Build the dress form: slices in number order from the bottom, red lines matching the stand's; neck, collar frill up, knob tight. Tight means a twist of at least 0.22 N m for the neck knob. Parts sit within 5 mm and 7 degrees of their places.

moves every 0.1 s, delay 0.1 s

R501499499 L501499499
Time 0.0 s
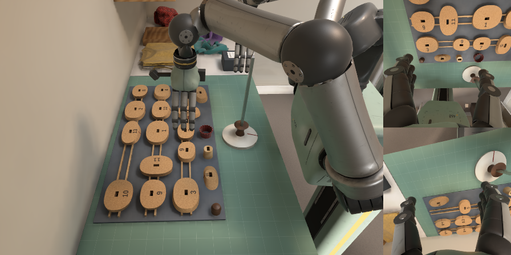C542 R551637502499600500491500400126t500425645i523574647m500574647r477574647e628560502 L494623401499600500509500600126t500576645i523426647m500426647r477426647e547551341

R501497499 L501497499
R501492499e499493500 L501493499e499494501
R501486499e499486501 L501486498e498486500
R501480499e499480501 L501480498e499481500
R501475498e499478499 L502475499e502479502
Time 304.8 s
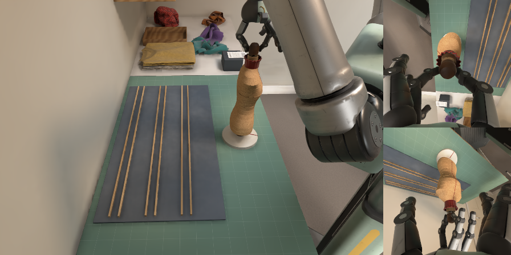C542 R576598470462588472559500420126t500424645i523602630m500574647r477602629e675557504 L549598450508600497400508504023t500522645i523420644m500481646r477420644e532521375

L501502498
L500501498
L500501498
L500502498
Li500501500m500511496r500501500
Lt500493498m500513495
Lt500492498i500502501m500515494r500501500
Lt500491497m500516493r500501500
R500500498t500502500i500501499m500498500 Lt500492498m500513495
R500506499t500505500m500495500 Lt500497500i500500499m500504499
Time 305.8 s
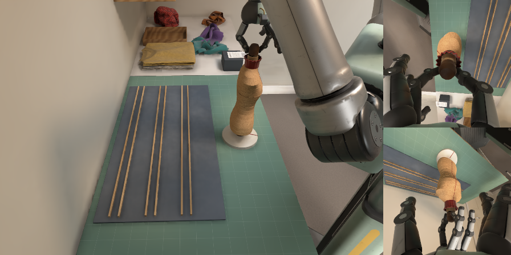C542 R576598470462588472559500420126t500424645i523602630m500574647r477602629e675557504 L550599450508600497400508504022t500522644i523421644m500482646r477421645e531521375

R501514499499500501500t500508500m500492500 L500500498t500501500i500499499m500499500r500499500
R502528499498499502500t500510500m500490500 L500499498
R502540500498499502500t500510499m500490499 Lt500501500i500499500m500499500
R502549500498499502500t500509499m500490499 L501499498t500501500
R501551499498499503500t500507499m500490499 Lt500504500m500498500
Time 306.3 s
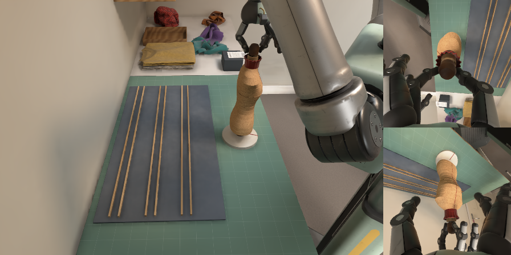C542 R576611470461587469560499420108t500436646i523601631m500562647r477602629e677566506 L549599450508600497400508504025t500523645i523421644m500480646r477421645e531521375

R500553497498499504500t500506500m500490500 L500498497501500501500t500508500i500492496m500492500r500492496
R498553496498499503500t500506500m500489500 L500498496501500503500t500512500i500485491m500489500r500486492
R496552494498499503500t500507500m500488500 L500498495502500504500t500512500i500484490m500488500r500482489
R495552494498499503500t500508500m500488500 L500498495502500504500t500507500i500486490r500487491
R494552493498499503500t500509500m500488500 L500498496502500503500i500490493m500495500r500490492
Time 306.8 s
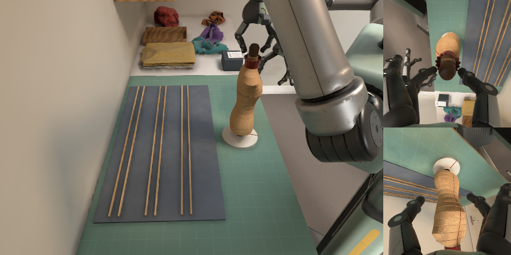C542 R576637470457583465562499422086t500444645i523601631m500548646r477602629e680580508 L549598449505600498400505504042t500531645i523411639m500472646r477411640e532520374

R492551493498500504500t500509500m500495500e492515505 L500498496501497503500i500493495
R491549492499500503500t500509500m500495500e486514507 L500499497500480502500e504497499
R490545491499499502500t500509500e481512508 L500500498500463501500i500499499e502499500
R488540488499499502500t500509500 L500500498500454500500e501500501
R486534487t500500499 L500499498500454500500e500502501
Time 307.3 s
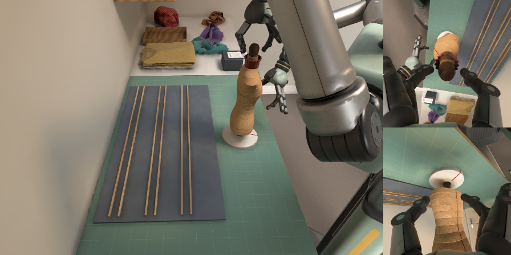C542 R571668466454580461564499423061t500456645i523601631m500535646r477602629e674587511 L549598448500600500403500475053t500536645i523398630m500465646r477402633e533519372

R485530486500500501500t500504499i500500499m500491499r500498502 L500499498500453500500r500496496e502500501
R484526486t500501500i500501499m500500501r500500499 L500499498500452500500
R485523486t500505500i500502498m500502500 L501499498500452501500r500497498e500500502
R486521488i500503498 L501500498500454500500e502499500
R491517491i500504496m500502500r500504496 L501499498500453500500r500496496e502499500
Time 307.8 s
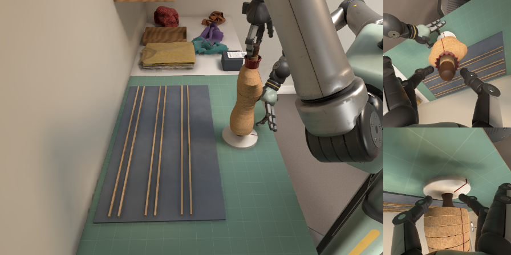C542 R563685459453579460564499423053t500461645i523599632m500532647r477600631e657591516 L549598448500600500458500409053t500536645i523398629m500465646r477401633e532519372

R496511494i500503497r500504496e491511500 L500499498501453500500
R498504497 L501499498501454501500e497503503
L500500498500456500500e500502503
L501499498500472500500
hold
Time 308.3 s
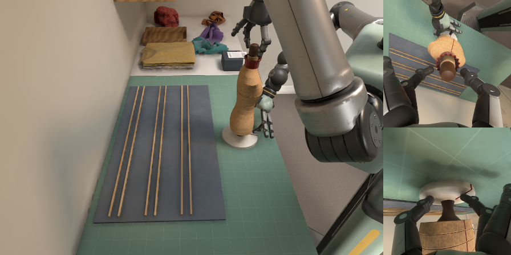C542 R560690457453579460564500423053t500464645i523603629m500534647r477599632e652595516 L549598448500600500535501406053t500536645i523398629m500465646r477398629e532520372

L500500498500499500500
hold
Rr500504496
hold
hold
R500499499r500504496
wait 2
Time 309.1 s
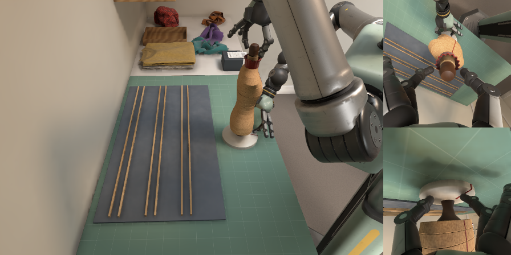C542 R560690457453579460564500423052t500464645i523603629m500534647r477599633e652595516 L549598448500600500550500413053t500536645i523398629m500465646r477397629e532520373

R500501499r500504496 L500498499t500497500m500503500
R500502499 Lt500493500m500507500
R500502499 Lt500490500m500510500
R500503499r500504496 Lt500488500m500511500
Lt500488500m500512500
Rm500499500 Lt500497499m500505499r500500501
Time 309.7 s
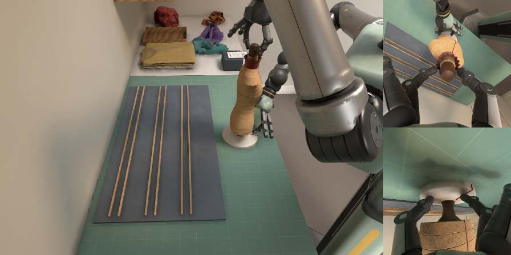C542 R560690457453579460564500423053t500464645i523603629m500535647r477598633e652596516 L549597448500600500550500413039t500530645i523398629m500473646r477397629e532520373

Lt500490496i500504503m500516494r500503503
Rt500500501r500504496 L500500499500504500500t500480492i500506505m500530486r500506505
L500499498500523500500t500473488i500506505m500537479r500506505
L500499498500543500500i500506505m500536481r500506505e510491495
Rm500498500r500506494 L500499498500552500500t500473488i500506505m500537480r500506505
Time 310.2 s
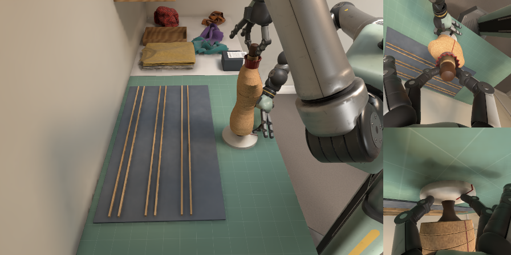C542 R560690457452579460564500423053t500465645i523603629m500535646r477598633e652596516 L549598448500600500544500410025t500523644i523402633m500481645r477401632e533519373

L500498498500555500500i500507505r500507505
L499498498500554499500i500507504r500507505e514491493
Rt500499500r500504496 L499498498500554499500i500506504r500507504
Rm500497500 L500498498501553500500i500506504r500506504
L500498498501554500500i500507504m500538479r500505503e515492495
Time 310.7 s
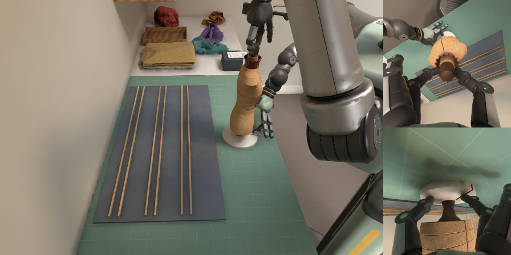C542 R560690457452578461564500423052t500465645i523603629m500535647r477599632e652595516 L549598448500600500440500420024t500522644i523412640m500480646r477411640e539514369

L499498498500554500500i500503502r500505503
L499498498500553500500r500502501
Rr500504496 L499498498500554499500t500475489i500501500r500502501e505499500
L499498498500554500500i500500499e500501502
Rm500497500 L499498498500554500500e501500502
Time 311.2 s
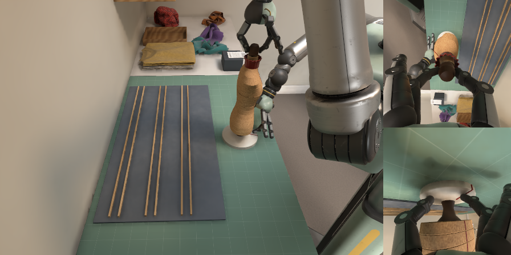C542 R560690457452578460564500423052t500464645i523603629m500535647r477598633e652596516 L549598448500600500400500499024t500522644i523416643m500480646r477417643e545511366

L499498498500553500500i500502501r500501500e501500501
Rr500504496 L499498498500553500500i500505502e501500501
L499498498500554499500r500502501e502500501
Rt500499501 L499498498500554499500r500503501e502500501
L499498498500554500500e501500501
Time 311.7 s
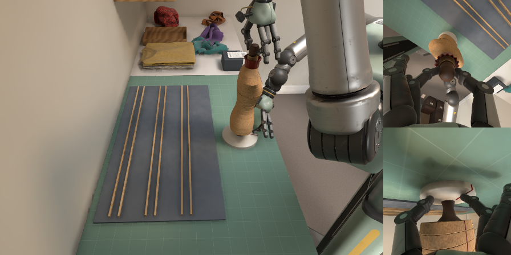C542 R560690457452578460564500423052t500464645i523603629m500534647r477598633e652595516 L549598448500600500456500590024t500522644i523421645m500480646r477419644e545511366

Rr500504496 L499498498500553500500e499501502
Rr500506494 L499498498500553500500e499501502
Rm500496500 L499498498500554500500e501500501
L499498498500554500500e502499501
Rr500504496 L499498498500554499500e502500501
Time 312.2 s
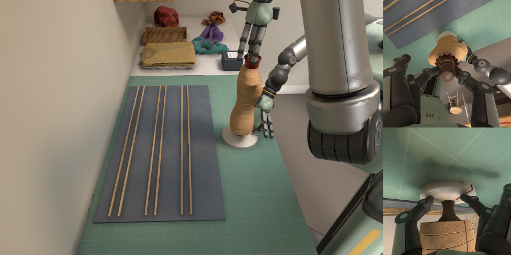C542 R560690457452578461564500423052t500464645i523603629m500534647r477599633e652595516 L549598448500600500555500584024t500522644i523422645m500480646r477422645e545511366

L498498498500554499500e501500501
L498498498500554500500e502500501
L499498498500553500500e503500501
L499498499500553500500
Rr500504496 L499498499500550500500
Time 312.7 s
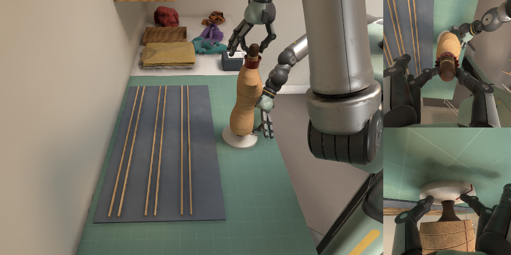C542 R560690457452578461564500423052t500464645i523603629m500534647r477599633e652595516 L549598448500600500600500506024t500522644i523422645m500480646r477422645e546511366

Rt500499500 L499498498501531500500
L499498498501511500500
L499498498500502500500
Rt500500499m500497500r500504496
hold
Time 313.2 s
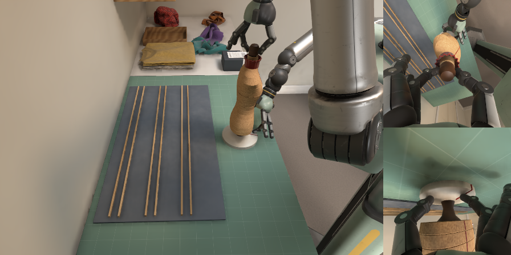C542 R560690457452578460564500423052t500464645i523603629m500534647r477598633e652596516 L549598448500600500587501450024t500522644i523422645m500480646r477422645e550509365

Lt500480492m500530486r500501500
R500503499 Lt500493498m500511497r500501500
Rt500501501r500504496 Lt500501500m500500501r500499500
Lm500499500r500499500
Rr500506494
Lt500500499m500500499
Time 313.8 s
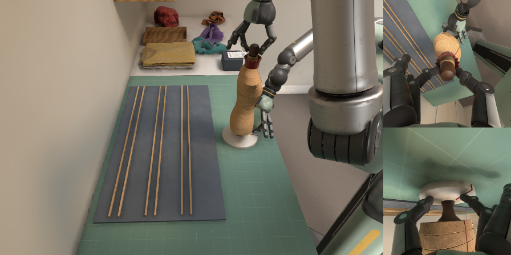C542 R560690457452579460564500423052t500464645i523603629m500534647r477598633e652595516 L549598448500600500587500450029t500525644i523422645m500478646r477421645e550509365

Lt500502499m500498499
Rr500504496 Lt500507500i500492496m500492500r500492496
L500499499t500509500i500486493m500491500r500486492
Lt500507501i500486492r500482489
Rt500501500 Lt500503501i500487491m500497501r500487491
Li500488491r500490492
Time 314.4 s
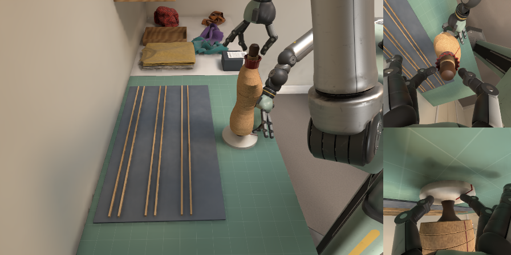C542 R560690457452579460564500423052t500464645i523603629m500534647r477599633e652595516 L549597448500600500587500450045t500533644i523409638m500469646r477406636e550509365

Rr500504496 Lr500494495
Rm500497499 Li500494496r500495496
L500500499500496500500i500497498
L500500499500478500500
Rr500504496 L500499499501459500500
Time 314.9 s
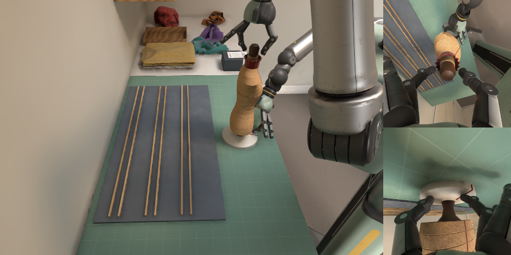C542 R560690457452579461564500423052t500464645i523603629m500534646r477598633e652596516 L549598448500600500588500452046t500533645i523398629m500469647r477397629e550509365

L499499498501451500500
Rm500497500 L500500498500449500500
L500499499500448500500
Rr500504496 L501499499500448500500
L501500498500448500500
